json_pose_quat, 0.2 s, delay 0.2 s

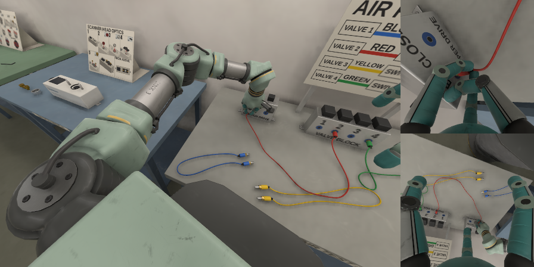R 362 -122 385, 0 0 -100, 0 100 0, 142, tips 0 -82 147, 71 41 147, -71 41 147. L 673 180 60, 32 6 -94, -92 -19 -33, 20, tips 0 -29 103, 8 9 142, -10 9 143. Base. Head 36 49. Camera 84 45 537, 52 39 -76, 59 -80 0
{"right": {"position": [0.362, -0.122, 0.385], "rotation": [0.001, -0.001, -1.000, -0.001], "gripper": 0.142, "thumb": [0.000, -0.082, 0.147], "index": [0.071, 0.041, 0.147], "middle": [-0.071, 0.041, 0.147]}, "left": {"position": [0.673, 0.180, 0.060], "rotation": [0.129, -0.764, 0.624, -0.107], "gripper": 0.020, "thumb": [0.000, -0.029, 0.103], "index": [0.008, 0.009, 0.142], "middle": [-0.010, 0.009, 0.143]}, "base": [0.000, 0.000, 0.000], "head": [0.637, 0.860]}

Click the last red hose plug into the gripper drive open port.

{"right": {"position": [0.364, -0.121, 0.385], "rotation": [0.002, -0.001, -1.000, -0.001]}, "left": {"position": [0.663, 0.178, 0.060], "rotation": [0.135, -0.763, 0.623, -0.112], "gripper": 0.001, "index": [-0.002, -0.003, 0.141], "middle": [0.003, 0.000, 0.139]}}
